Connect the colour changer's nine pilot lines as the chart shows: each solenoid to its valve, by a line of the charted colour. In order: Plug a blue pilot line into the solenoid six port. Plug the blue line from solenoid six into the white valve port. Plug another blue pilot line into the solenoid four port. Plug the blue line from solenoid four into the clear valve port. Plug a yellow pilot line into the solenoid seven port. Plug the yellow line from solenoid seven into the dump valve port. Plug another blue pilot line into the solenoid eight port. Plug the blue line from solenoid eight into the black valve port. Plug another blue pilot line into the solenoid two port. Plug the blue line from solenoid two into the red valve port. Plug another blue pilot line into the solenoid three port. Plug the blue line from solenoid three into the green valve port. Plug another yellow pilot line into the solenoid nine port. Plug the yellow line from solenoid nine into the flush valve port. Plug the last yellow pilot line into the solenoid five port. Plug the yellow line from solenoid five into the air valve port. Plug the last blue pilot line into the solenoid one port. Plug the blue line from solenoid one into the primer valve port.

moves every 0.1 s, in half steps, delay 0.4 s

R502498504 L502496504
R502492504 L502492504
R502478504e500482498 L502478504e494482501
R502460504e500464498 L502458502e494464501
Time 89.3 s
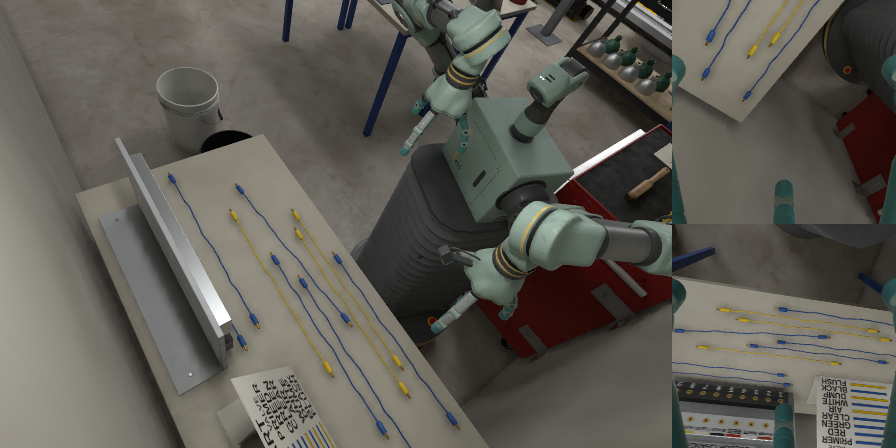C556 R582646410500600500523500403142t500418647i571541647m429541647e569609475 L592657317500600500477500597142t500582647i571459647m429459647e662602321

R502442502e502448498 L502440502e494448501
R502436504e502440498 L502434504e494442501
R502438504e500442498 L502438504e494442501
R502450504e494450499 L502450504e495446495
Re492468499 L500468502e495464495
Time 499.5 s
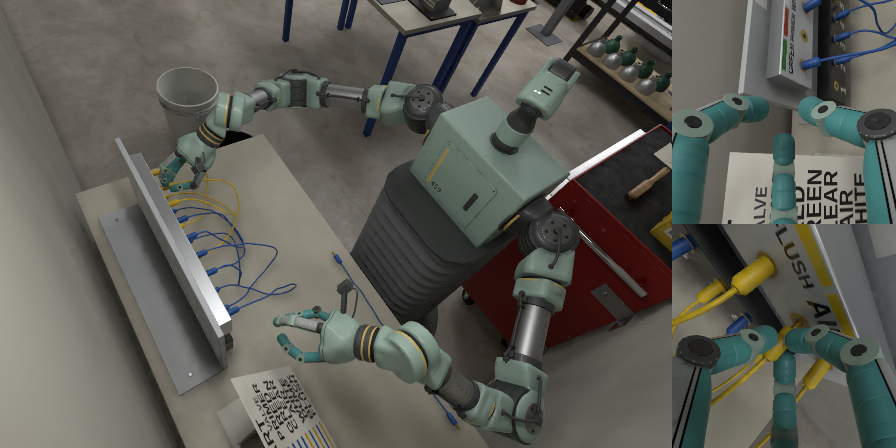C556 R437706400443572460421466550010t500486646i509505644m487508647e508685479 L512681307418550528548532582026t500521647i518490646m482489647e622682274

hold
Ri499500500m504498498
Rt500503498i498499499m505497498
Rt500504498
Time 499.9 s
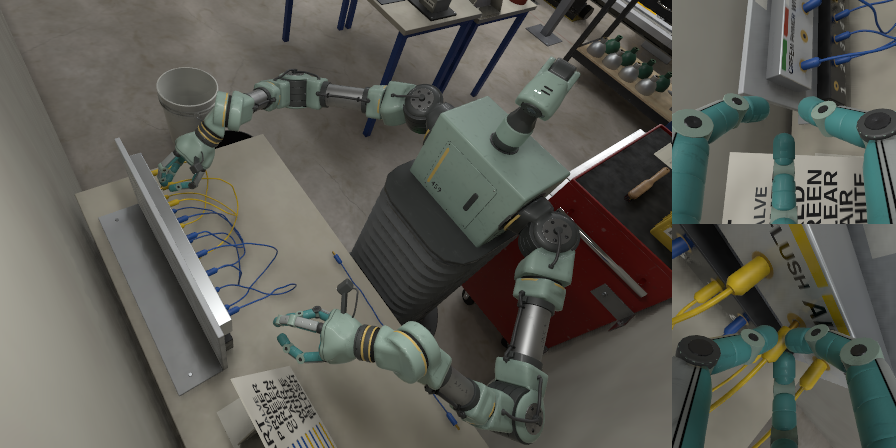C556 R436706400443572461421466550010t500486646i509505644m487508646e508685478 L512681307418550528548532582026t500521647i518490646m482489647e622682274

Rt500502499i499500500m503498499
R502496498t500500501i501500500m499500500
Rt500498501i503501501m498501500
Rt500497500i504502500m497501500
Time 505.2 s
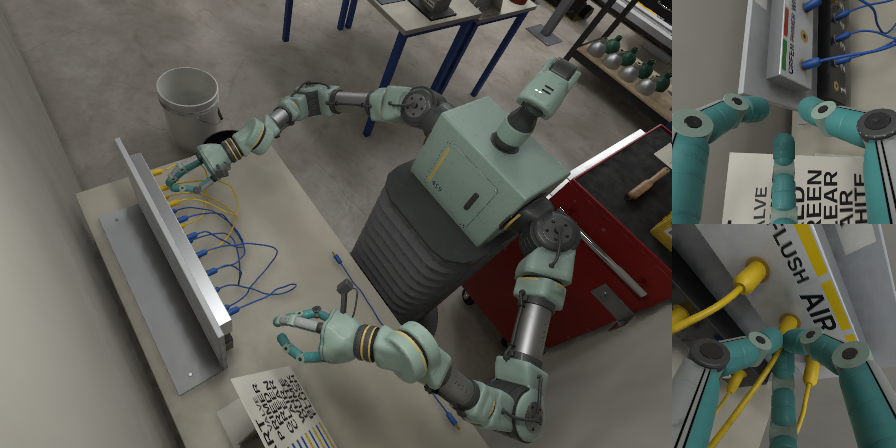C556 R439707401421531447439452563002t500490646i506504646m491504647e521702491 L512681307418550528548532582026t500521647i518490646m482489647e621683275

R504498498t500505498i494496497m508496496 L512504517
Rt500498499i501500499m501500498 L523514535500502500500
R519492508t500491500i509505500m493504499 L542526561498510498500
R535480520t500488500i512506500m491506499 L557532582496520497500
R557458535500498500500i512507501m490506500 L570534594494532497500
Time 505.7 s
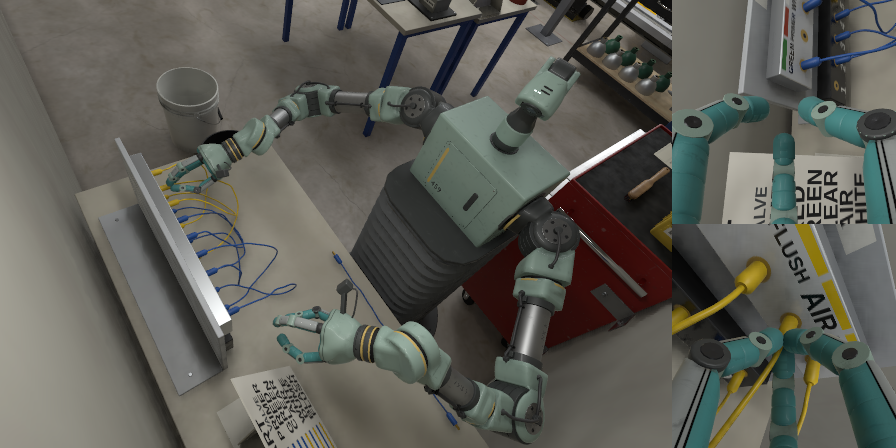C556 R439707401421531447439452563002t500491647i506504646m491504647e522702491 L512681307418550528548532582026t500521647i518490646m482489647e622683274

R570436546502496500500i507504500m494504500 L579532601491542495500
R573412549504486498500i503502500 L583534601489548495500
R570398546509474495500m500500501 L585534598487552496500
R564396532513462492500 L582536595487552496500
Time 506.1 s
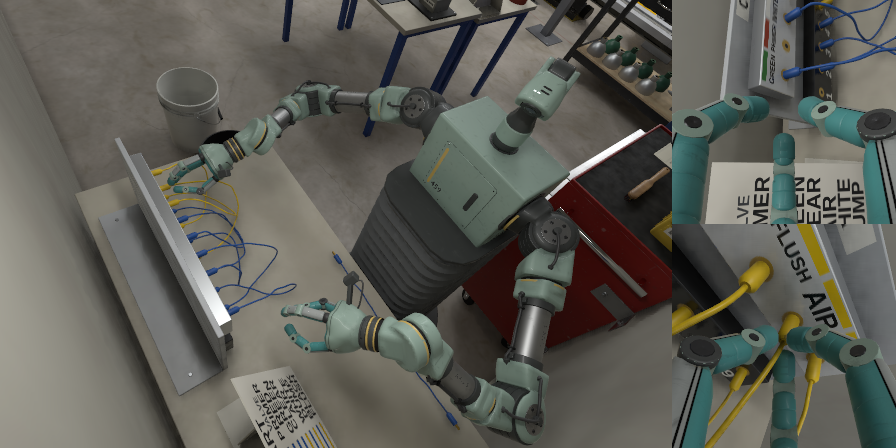C556 R441707402421531447439452563014t500484646i512507646m487507646e523701493 L516685314420551531551533579026t500521647i518490646m482489647e624684274

R563402516515456492500 L582536593487552496500e502516504
R566414498517452494500m501499500 L584538592488552498500
R570424481515450494500 L586542594488552498500
R577434468518450496500 L588550596490550499500
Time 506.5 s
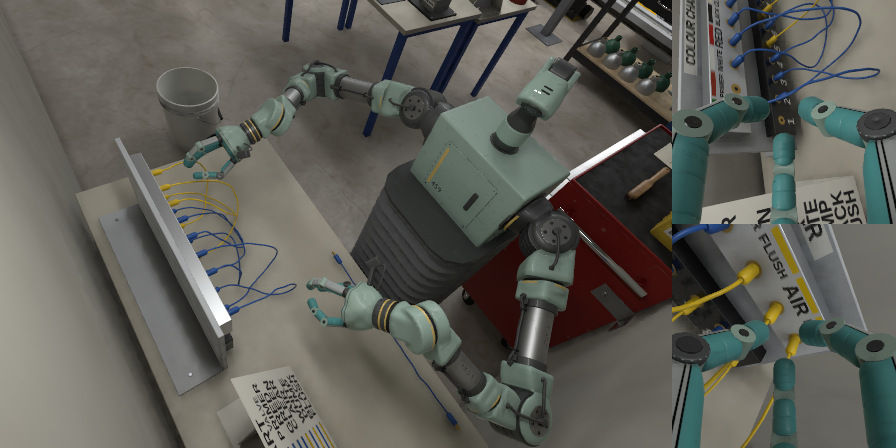C556 R451696409424532443435451558027t500479647i519511646m481511646e525689505 L529691331430555545569536563026t500521647i518490646m482489647e627686274

R580442460518450496500 L590560596490544499500
R585448453518448498500 L584578590494532499500
R586454449518448500500 L572594580e516578532
R586456449518448500500 L557614566
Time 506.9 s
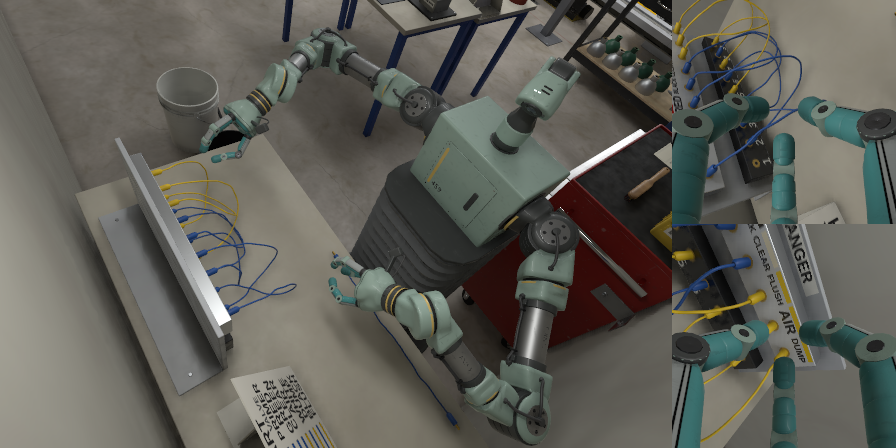C556 R462682409441541430422450536027t500479647i519511646m482511647e527670513 L542697346446560559584538539026t500521647i518490646m482489647e628689274

R584458447516450502500 L538628550
R586458445516452502500 L523630535
R588460443514458502500 L511622525
R580466448512468502500 L504602520
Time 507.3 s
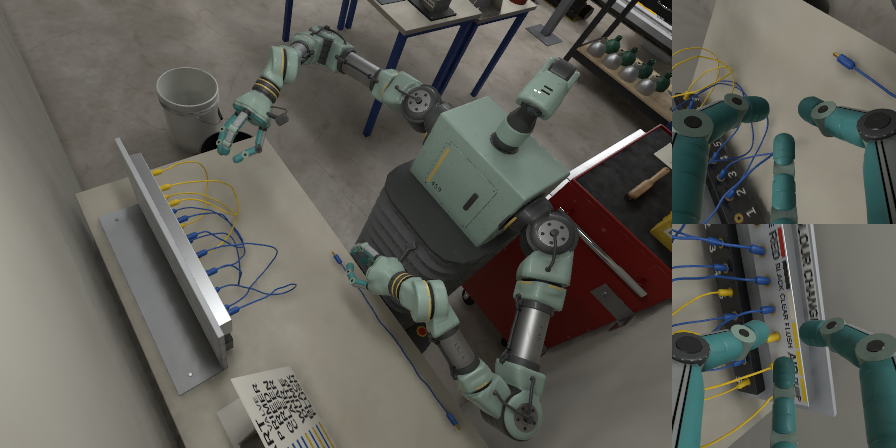C556 R474674403462549421415449509027t500479647i519511646m482510647e523669510 L556709361458563566590539520026t500521647i518490646m482489647e629696277

R567472455 L502578514498500500500
R545482470 L501548508
R526488485500496500500 L502524504
R511494495
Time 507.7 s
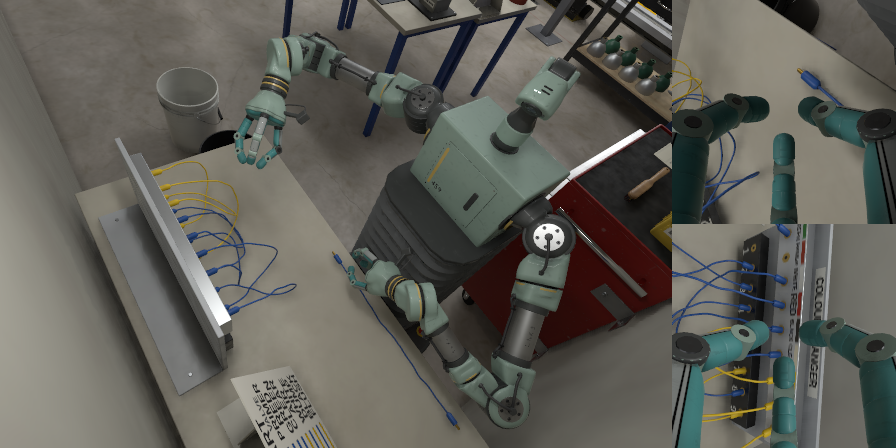C556 R488668394483556419416448482026t500479647i519511646m482510647e516670500 L560729368459563567590539519026t500521647i518490646m482489647e635711284

hold
hold
hold
L494500515
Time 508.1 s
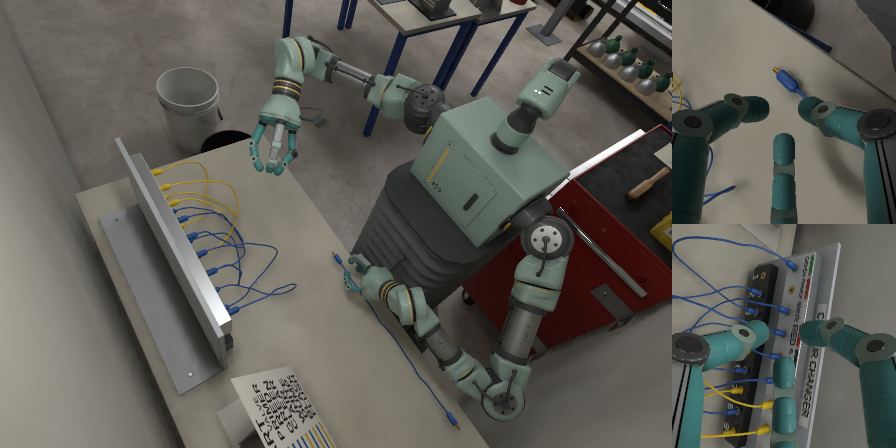C556 R496665388489559420419448473026t500479647i519511646m482510647e512668494 L560740369459563566590539518026t500521647i518490646m482489647e638717288

L484506532
L472518550500498500500e459538543
L465530557
L466540553
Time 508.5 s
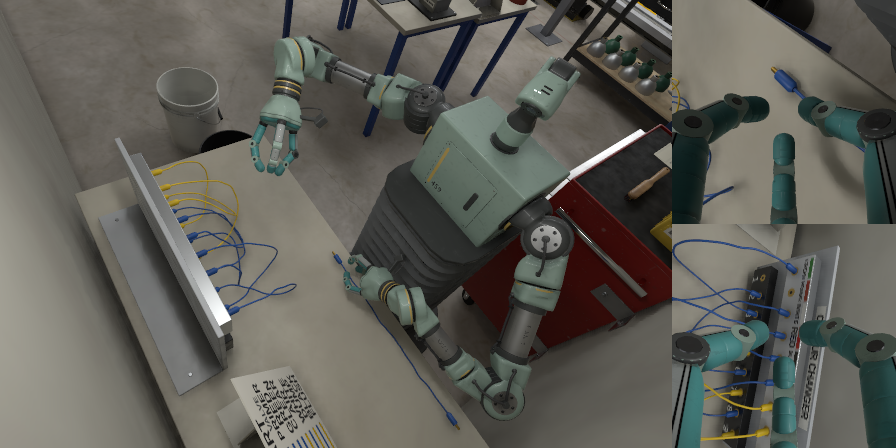C556 R497665388490558419419448473026t500479647i519511646m482510647e512668494 L560740369459563566590539519026t500521647i518490646m482489647e638717288

L475546543
L486542530
L494534517
L497520510
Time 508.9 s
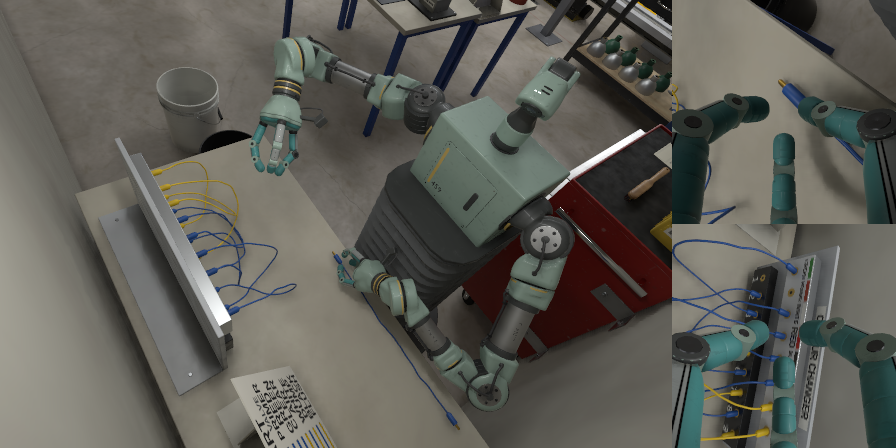C556 R497665388490558419419448473026t500479647i519511646m482510647e512669494 L555744378459563566590539519026t500521647i518490646m482489647e632723296

hold
hold
L502502500t500502501
hold
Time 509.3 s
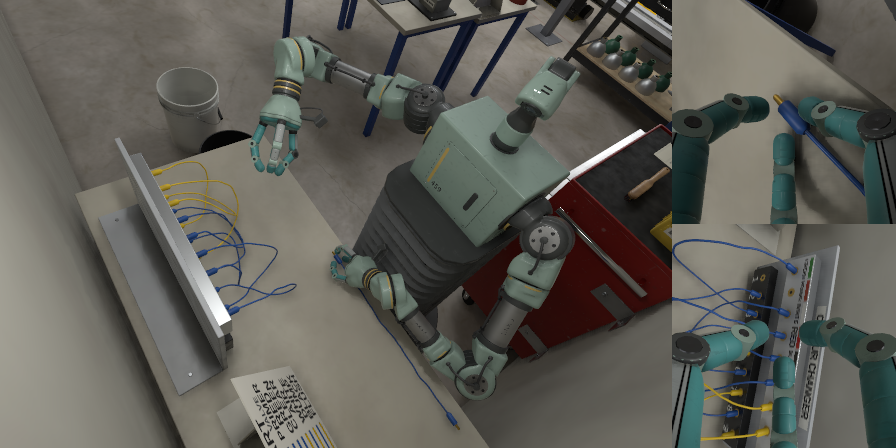C556 R497665388490558419419448473026t500479647i519511646m482510647e511668494 L553750382459563566590539519026t500521647i518490646m482489647e631727300

R502498500 Lt500503501m499501500
L502504500t500497501i496502500m504503500
L504508500
Lt500497501
Lt500497501i496502500m504503500
Lt500502501i496502500m499501500
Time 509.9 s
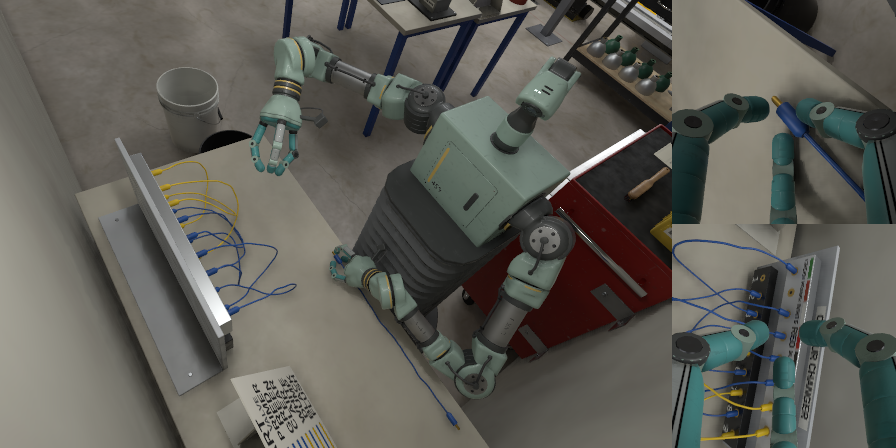C556 R497665388490558419419448473026t500479647i519511646m482510647e512669494 L552750382459563566590539520025t500519646i518490646m482489647e631727301

Lt500501500i499501499m501503499
L502498498t500498499i496502498m505505497
L504488498t500497498i496503497m506506496
L504470498t500496499
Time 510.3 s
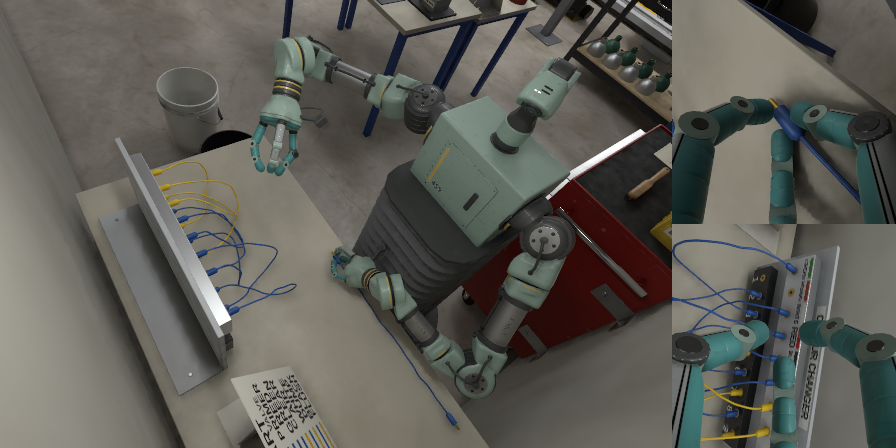C556 R497665388490558419419448473026t500479647i519511646m482510647e512669494 L553751382459563566590539519016t500514646i515492646m486490647e631728301

L504452498i498501499m504505498
L502442498t500497499i501499500m501503499
L502444500i502499501
L502458500m501504499
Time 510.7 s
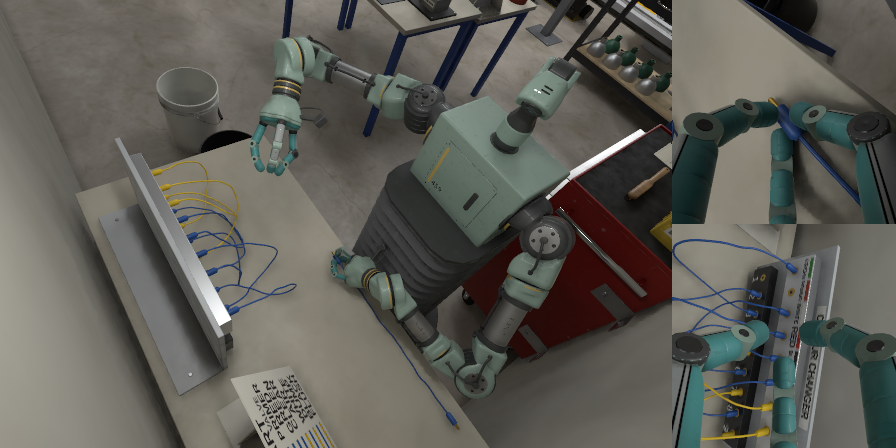C556 R497665388490558419419448473026t500479647i519511646m482510647e512669494 L553751382459563566590539519012t500514646i511494645m488491646e631727301

L504474500
hold
L504494500
hold
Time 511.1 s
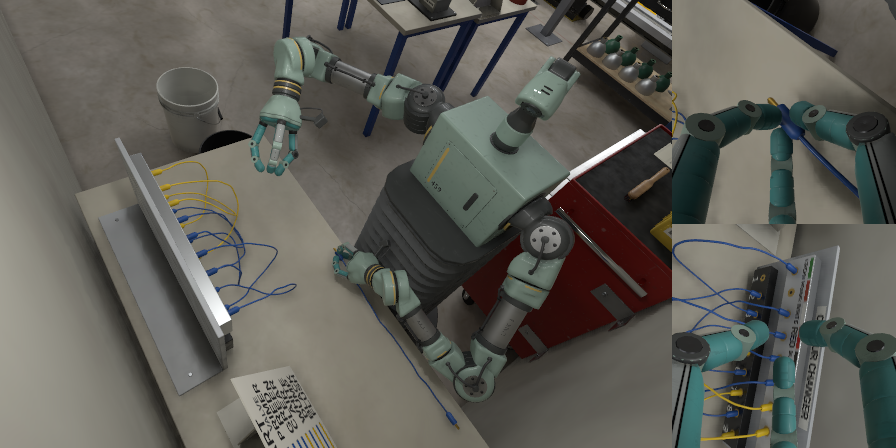C556 R497665388490558419419448473026t500479647i519511646m482510647e512669494 L553743382459563565590539519011t500514646i510494644m488491646e628724298

hold
L498478498
L491460493500498502500
L471436481500494502500
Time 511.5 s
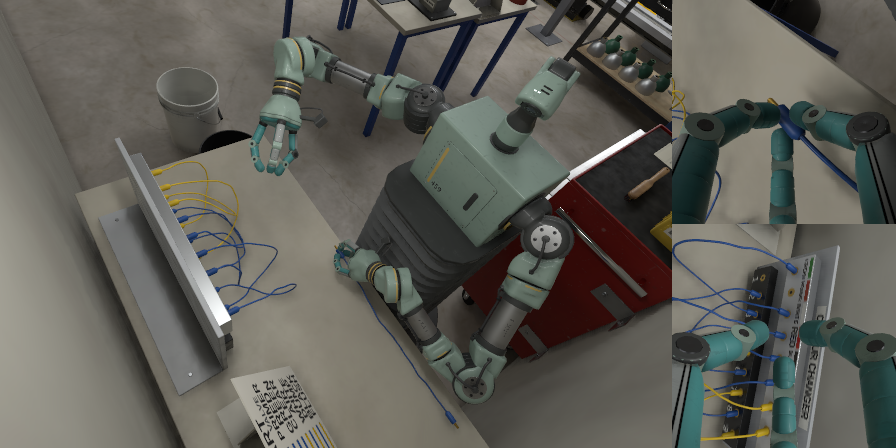C556 R497665388490558419419448473026t500479647i519511646m482510647e512669494 L553740382459563566590539519012t500514646i511494645m487491646e626723297

L454422471500486502500e452460484
L439422461498474502500
L432430458496462502500
L432442458496452502500
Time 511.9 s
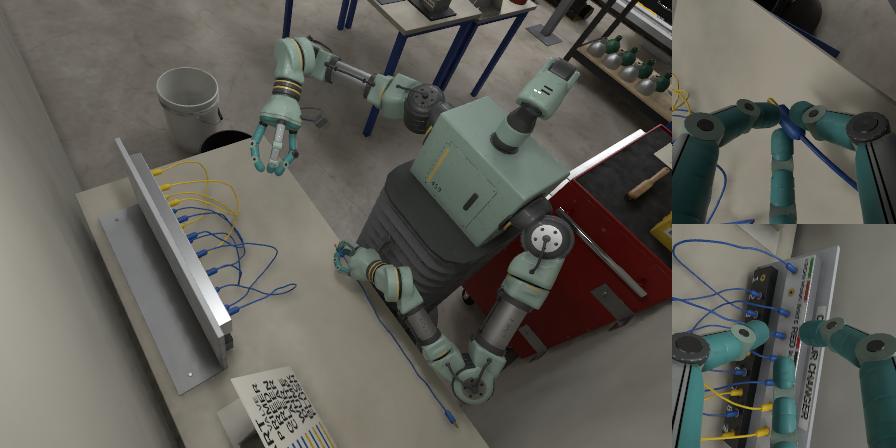C556 R497665388490558419419448473026t500479647i519511646m482510647e512669494 L552737381458563565590539520012t500514646i511494645m487491646e625722296

L434452458496448502500
L437458460494448503500
L437460462494448503500
L439462461494448503500
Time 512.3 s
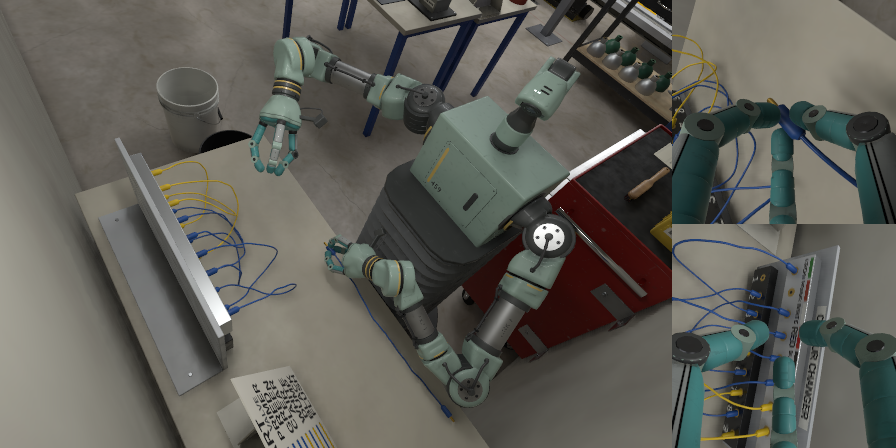C556 R497665388490558419419448473026t500479647i519511646m482510647e512669494 L542726375449563558586540532012t500514646i511494645m487491646e618716294

L439466463494446503500
L437470463494446501500
L437474463494446501500e439490544
L435482462494448501500
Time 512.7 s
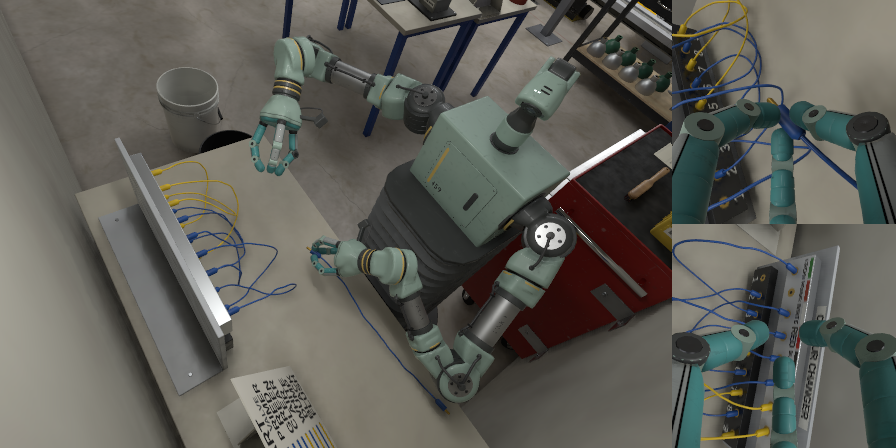C556 R497665388490558419419448473026t500479647i519511646m482510647e512669494 L531719368434564540573542553012t500514646i511494645m487491646e610713296

L437492460494448501500
L436504458494448499500
L440514455494448499500
L442522453494448499500
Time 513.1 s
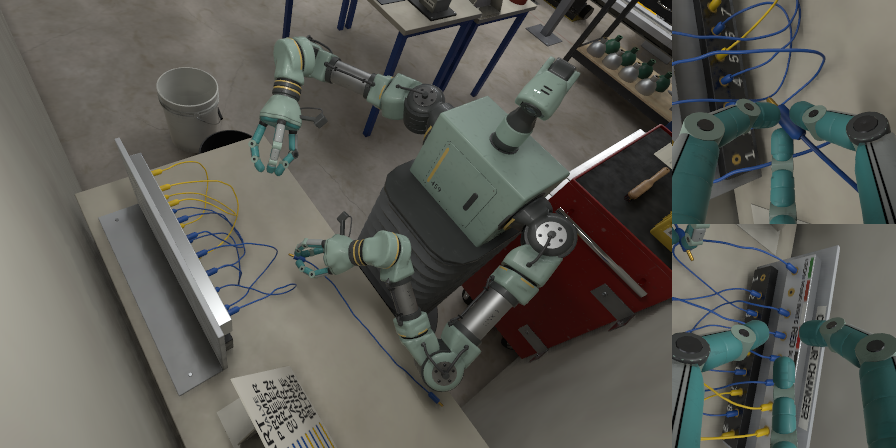C556 R497665388490558419419448473026t500479647i519511646m482510647e512668494 L520715362426565517555544571012t500514646i511494645m487491646e601710301

L447530450496448499500t500496498i499500500m503504499
L451536448496446499500i498501499
L455542447496446497500m506505497e470506550
L457544443496448497500i497501499m507505496
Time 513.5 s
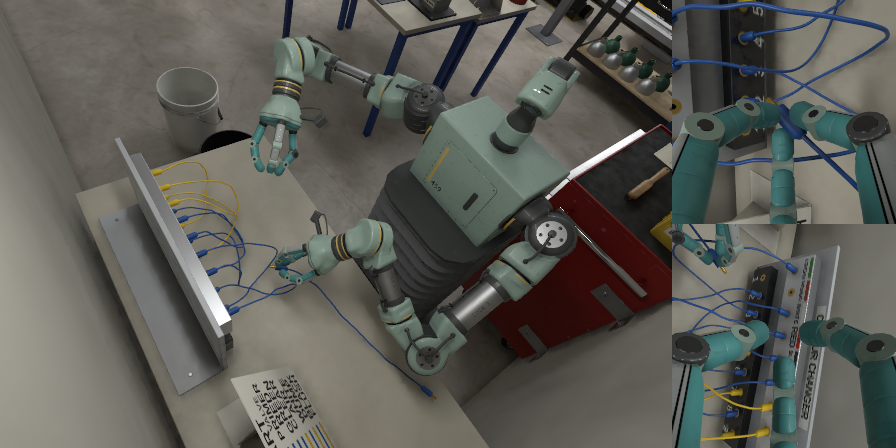C556 R497665388490558419419448473026t500479647i519511646m482510647e512668494 L509716354425566494534546582012t500514646i511494645m487491646e593710309

L456546437496450497500t500497499i499500500m506505497e474504550
L456546425496456499500m504504497e481506543
L460546420496464499500m504505498e485498524
L467538426498476498500t500495498i499501499m505505497
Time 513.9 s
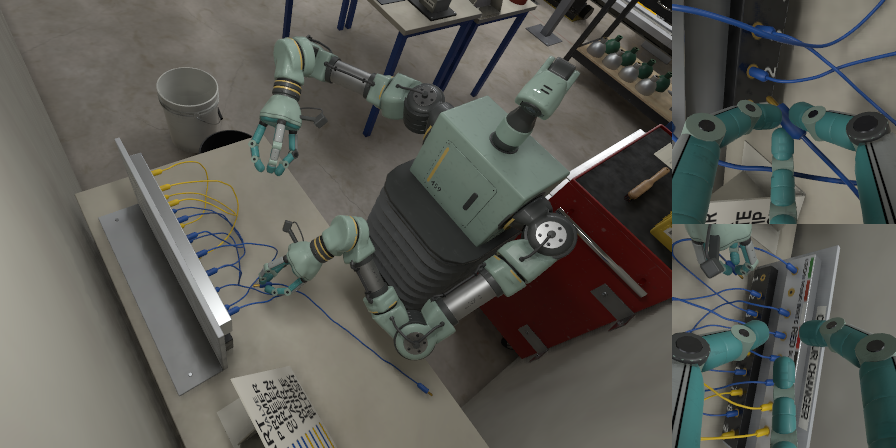C556 R497665388490558419419448473026t500479647i519511646m482510647e512668494 L501723346431567471509548587010t500513646i509495644m488491647e589712317

L476528438
L487514461
Lt500497499i501499501m503505498
Li502499502m502504499
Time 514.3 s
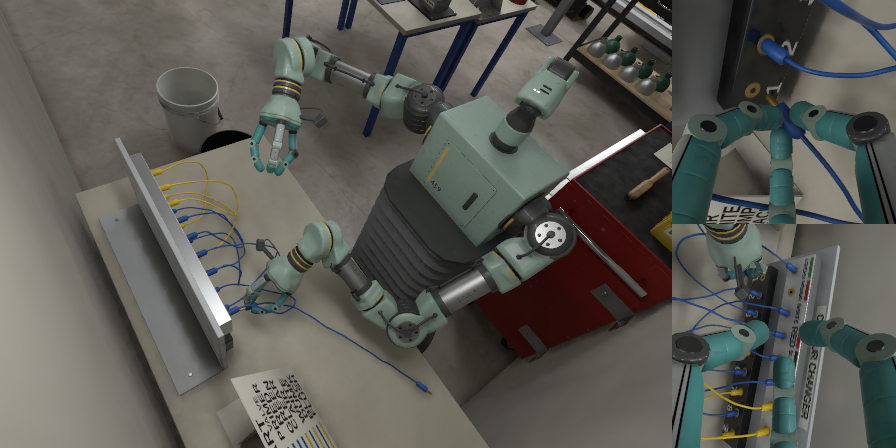C556 R497665388490558419419448473026t500479647i519511646m482510647e511668494 L494730334441567454489550586009t500514646i508495644m489491646e585713324

hold
hold
Lm503505498
hold
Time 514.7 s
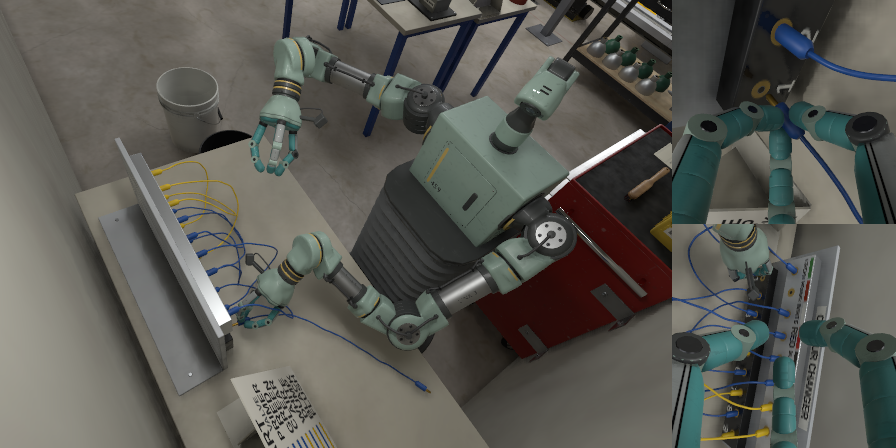C556 R497665388490558419419448473026t500479647i519511646m482510647e511668494 L491733327443567452487550586009t500513646i508495643m490491646e585711322

hold
L502496502502496498500
L500494502503490494500
L499494504507484489500
L498494502508482487500
L499494504507484489500
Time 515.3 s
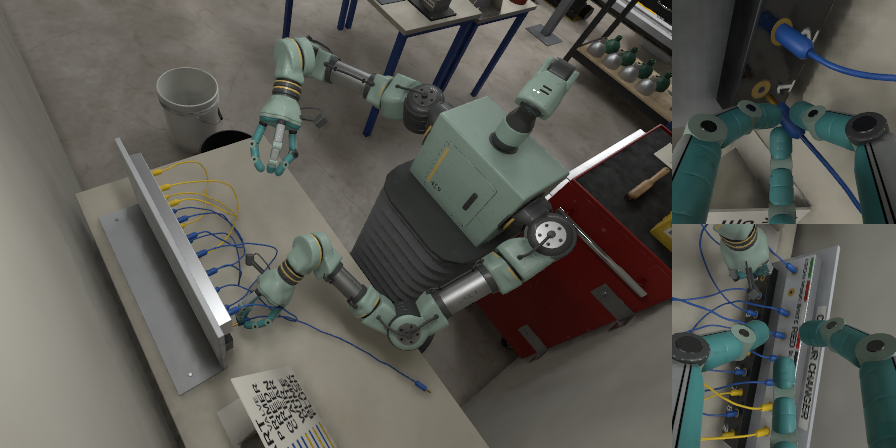C556 R497665388490558419419448473026t500479647i519511646m482510647e511668494 L491733327443567452487550586010t500514646i509495645m489491646e585711322

L500494502505488491500
L500494502503492496500
hold
hold
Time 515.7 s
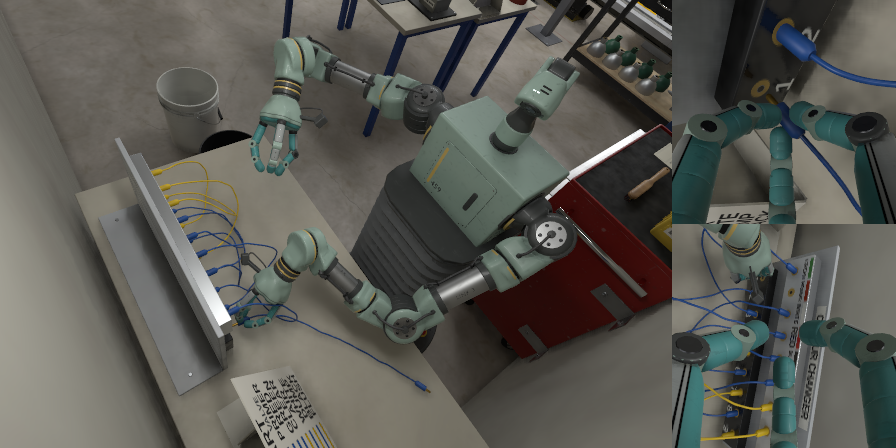C556 R497665388490558419419448473026t500479647i519511646m482510647e511668494 L491733328451572450483548586010t500514646i509495645m489491646e581710328

hold
L499498494
L497498488
L494498487
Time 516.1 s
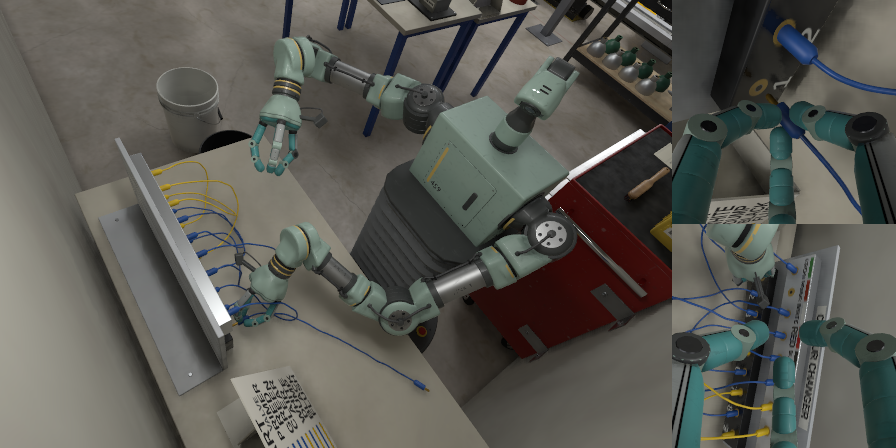C556 R497665388490558419419448473026t500479647i519511646m482510647e511668494 L491733328455574450480547586010t500514646i509495645m489491646e579709330

L495498489
L495498493
L497498492
L499500494
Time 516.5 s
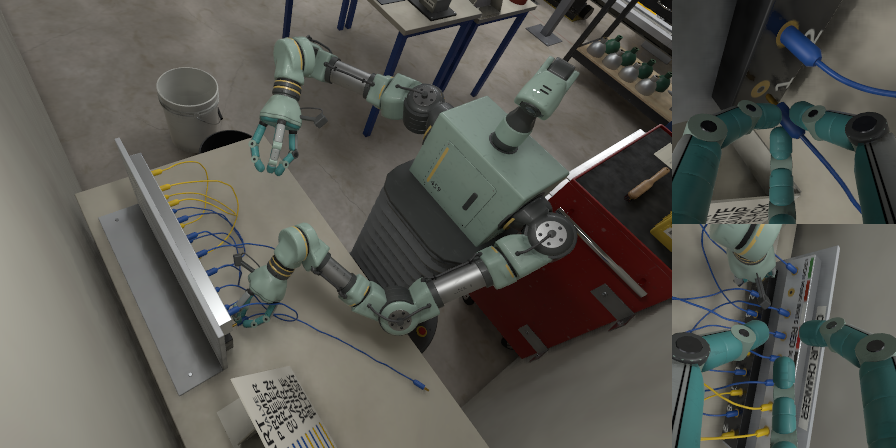C556 R497665388490558419419448473026t500479647i519511646m482510647e511668494 L490733327455574450480547586010t500514646i509495645m489491646e579708330

L499498494
L499498494
hold
hold
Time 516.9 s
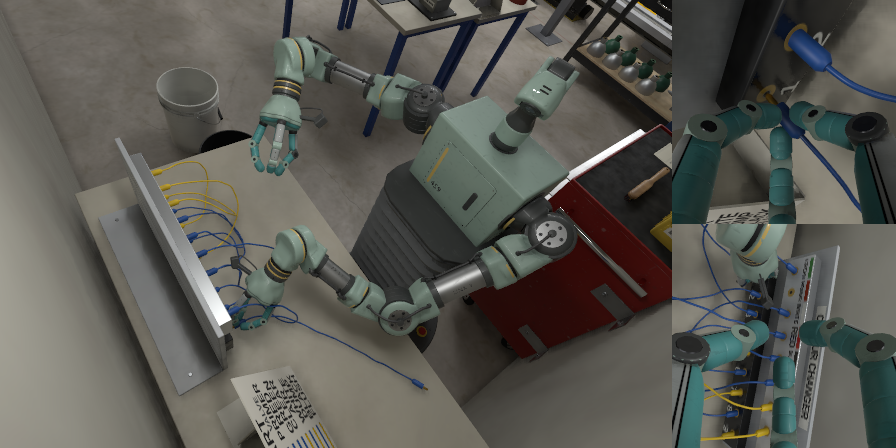C556 R497665388490558419419448473026t500479647i519511646m482510647e511668494 L489733326455574450480547586010t500514646i509495645m489491646e578707329

hold
L502496500
hold
hold
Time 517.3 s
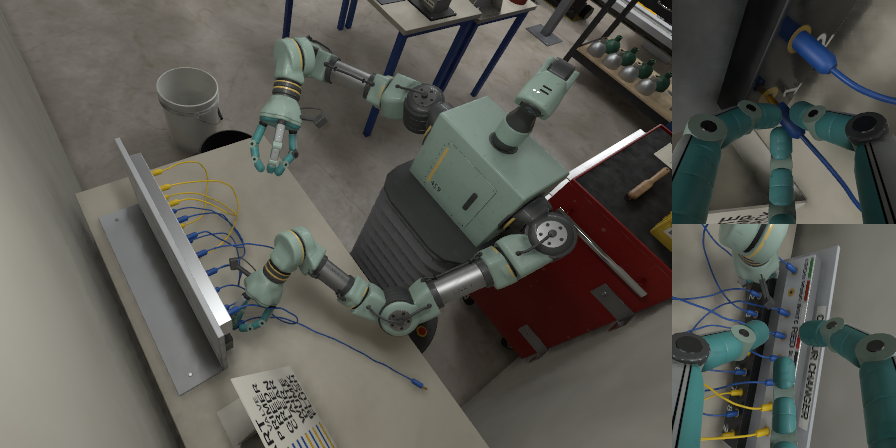C556 R497665388490558419419448473026t500479647i519511646m482510647e511668494 L488734325455574450480547586010t500514646i509495645m489491646e578707329

L500496500
hold
L498494498
L498494496
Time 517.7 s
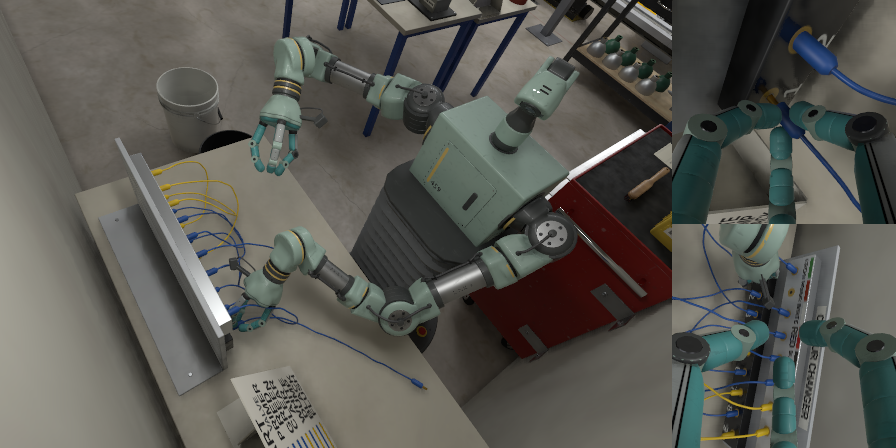C556 R497665388490558419419448473026t500479647i519511646m482510647e511668494 L488734325455574450480547586010t500514646i509495645m489491646e578707329

hold
hold
hold
L502498498t500496498i499501499
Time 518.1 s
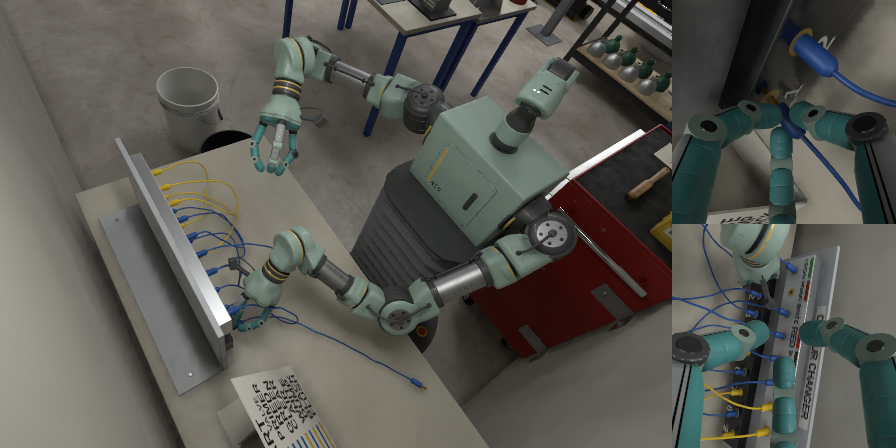C556 R497665388490558419419448473026t500479647i519511646m482510647e511668494 L488733325455574450480547586010t500514646i509495645m489491646e578706329

Lt500497499m504503498
Lt500499500i499500500m501501500
L500498498t500501500i501499501m499500500
Lt500502500i503498501m498499500
Lt500503500i504498501m497498500
Lt500504500i505497500m496498500
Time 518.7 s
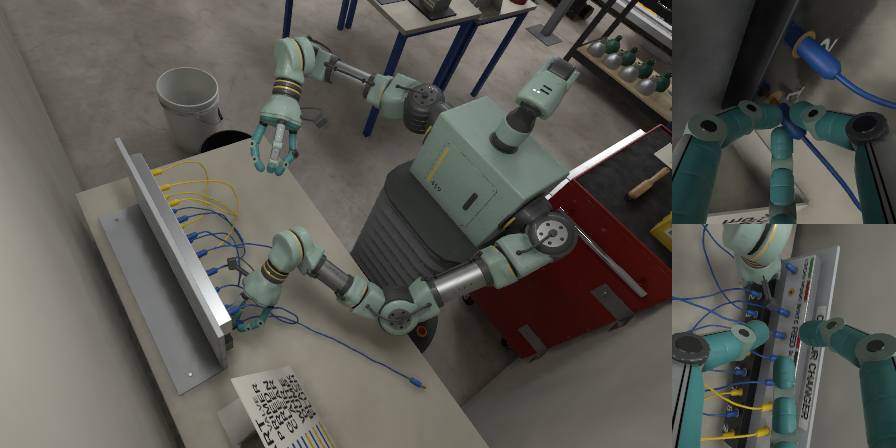C556 R497665388490558419419448473026t500479647i519511646m482510647e511668493 L487733325455574450480546586010t500514646i509495644m489491646e578706329

Lt500507500i508496501m494497500
Li507496501m495498500
Lm496499500
L504498500i505497501
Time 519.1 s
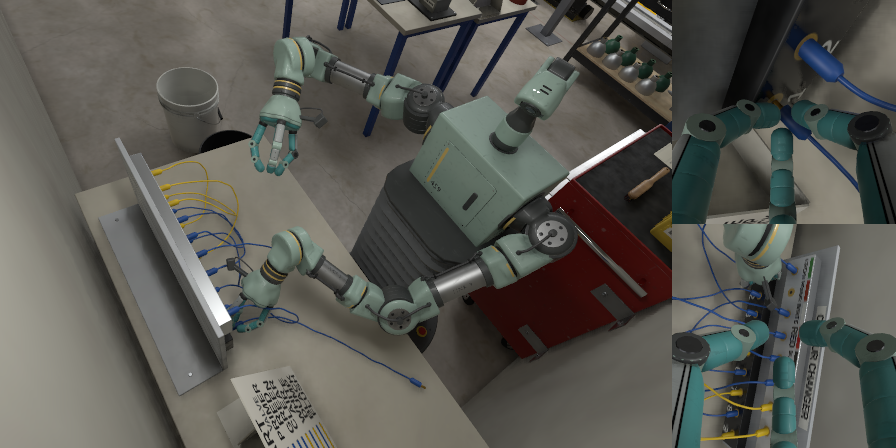C556 R497665388490558419419448473026t500479647i519511646m482510647e511668493 L487733324455574450480547586014t500516647i511494645m487491647e577705329

L504498500498500502500i505497501
L510502501493502511500i506497502e512510486
L515506504487506522500i506497502
L519510506484510530500i506497502e543544472
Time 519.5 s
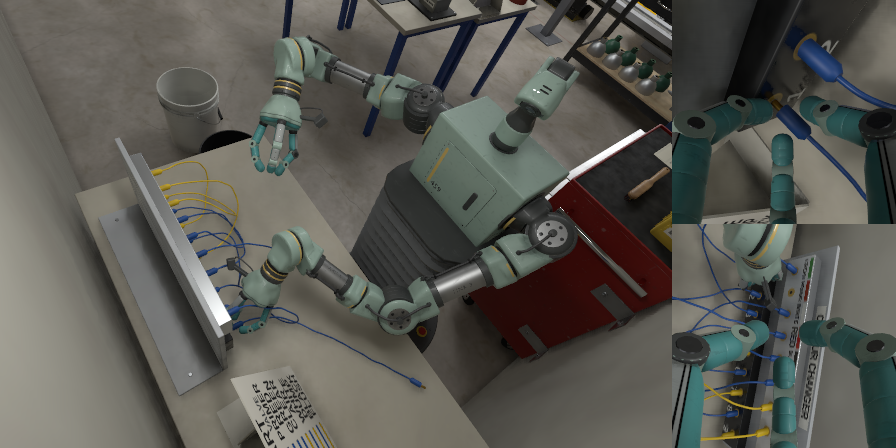C556 R497665388490558419419448473026t500479647i519511646m482510647e511668494 L487733325455574450480547586027t500523647i516491645m481488647e577706329

L521512507482512534500e552556479
L521514507482512536500i500499500e555560487
L521512507482512536500i498501500e557560491
L519512506482512536500e558556493
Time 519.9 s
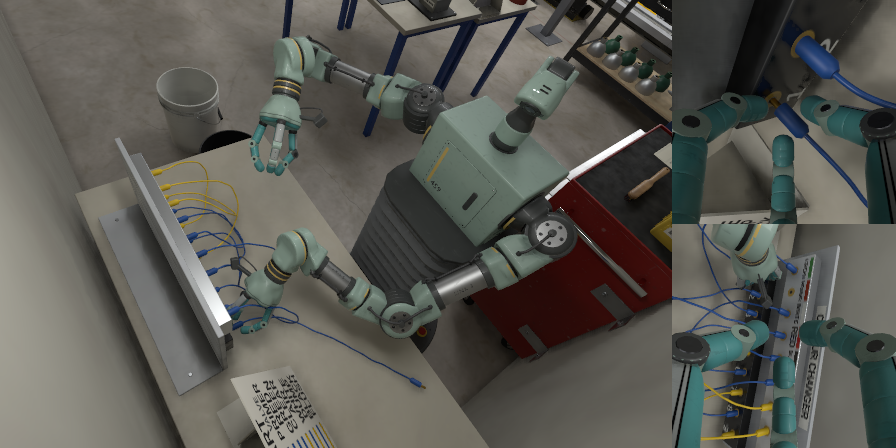C556 R497665388490558419419448473026t500479647i519511646m482510647e511668494 L488734325450569447478549585030t500523647i520488647m480488647e579707328

L519510506484510536500e556550495
L515506506489508528500e540536497
L510502503
hold
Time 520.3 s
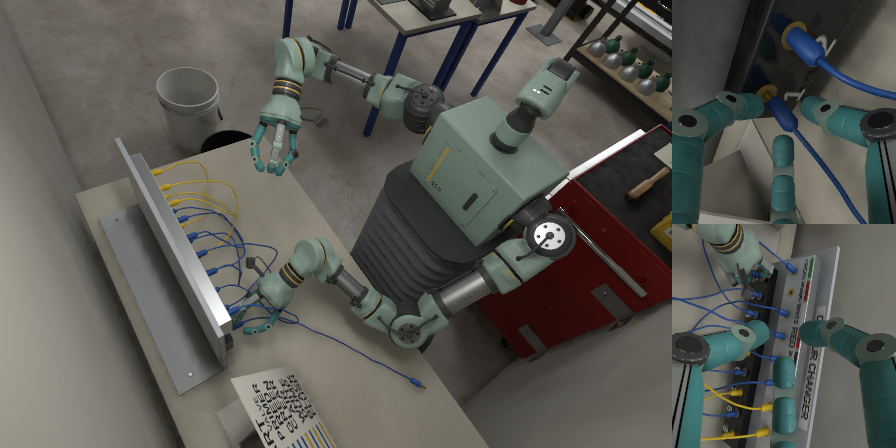C556 R497665388490558419419448473026t500479647i519511646m482510647e511668494 L490736326435552445474552581031t500523647i522487647m480488647e588717325

hold
hold
hold
Lt500495500i495503500m504503500
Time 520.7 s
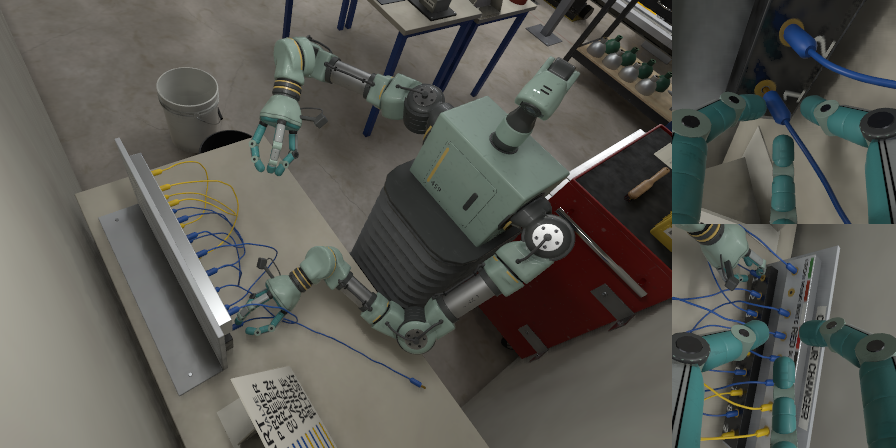C556 R497665388490558419419448473026t500479647i519511646m482510647e511668494 L492737327426540446470553579030t500523647i521488647m480488647e595723324

L504496500e501502508
Lt500495500i494503499m504503500e501504510
Lt500495500i494503499m505503500
Lt500495500i495503500m505503500
Lt500495500i496503500m505503500
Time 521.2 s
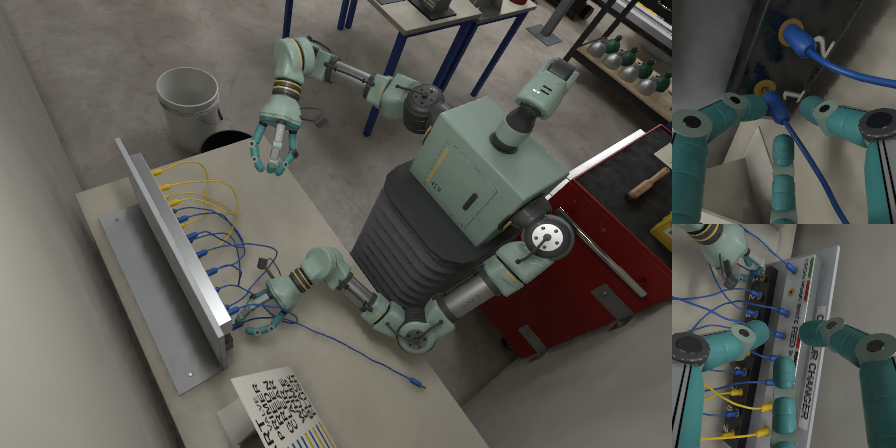C556 R497665388490558419419448473026t500479647i519511646m482510647e511668494 L492737326426539446470553579024t500519647i518490647m483490647e596724324

Lt500495500i496503500m505503500
Lt500495500i499501500m505503500
Lt500497500m505503500
L502496500t500497499i496502498m503502498
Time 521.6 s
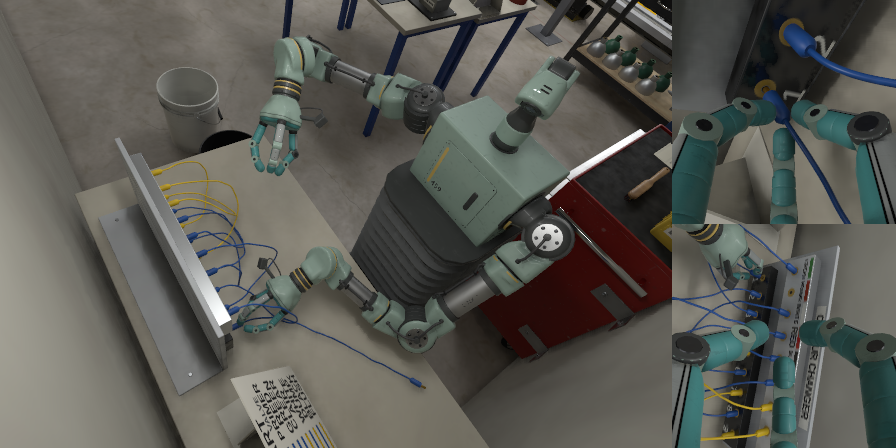C556 R497665388490558419419448473026t500479647i519511646m482510647e512668494 L492737327426539446470553579012t500514647i512493647m488493647e596725325

Lt500493496i490506495m509505494
hold
hold
Lm508505496
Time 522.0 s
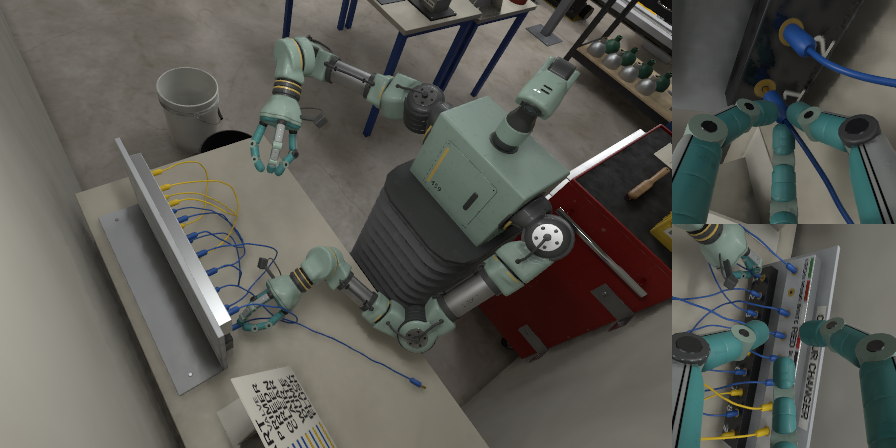C556 R497665388490558419419448473026t500479647i519511646m482510647e512668494 L492737327426539446470553579008t500511648i512493647m491494648e596725325

Lt500493497
hold
L502496500
L502494498e499504506
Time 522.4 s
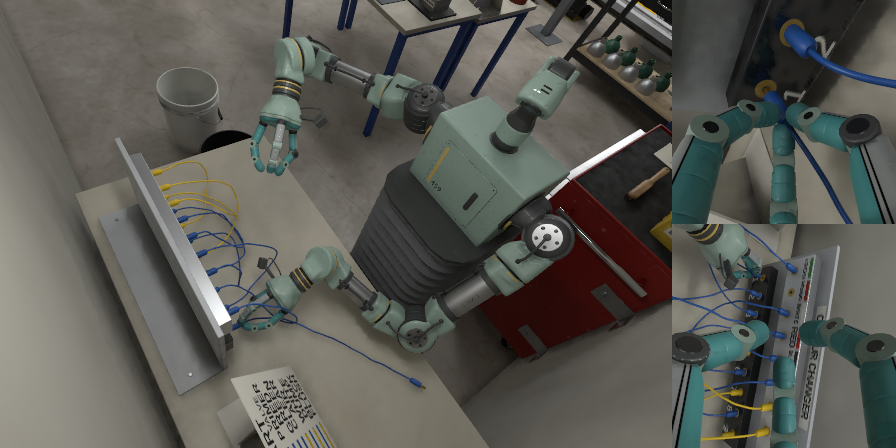C556 R497665388490558419419448473026t500479647i519511646m482510647e512668494 L492737327426539446470553579006t500511647i510494647m491495647e596725325

L502492498e499504508
L501490496
L498488496
L495492493
L491494491
L489496489
L487496490
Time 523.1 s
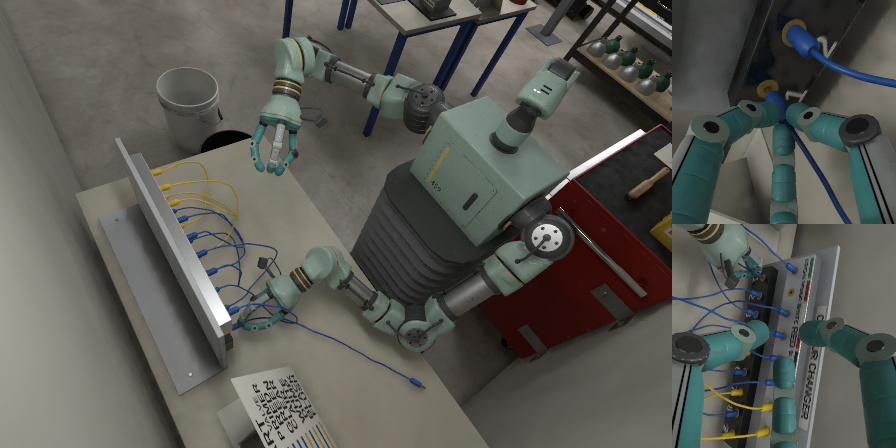C556 R497665388490558419419448473026t500479647i519511646m482510647e511668494 L492736327426539446470553579006t500511647i510494647m491495647e597725326

L486496488
L486498486
L484498482
L486498484
